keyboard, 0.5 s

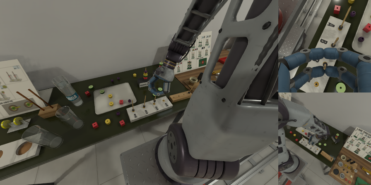R 84 379 328, -36 85 -38, -72 0 69, 0, tips 18 -6 130, 18 5 129, -18 8 131, -18 -8 131. Base. Head -21 48. Camera 519, 0 75 66, 100 0 0

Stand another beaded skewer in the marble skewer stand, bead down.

> d1 f3 s1
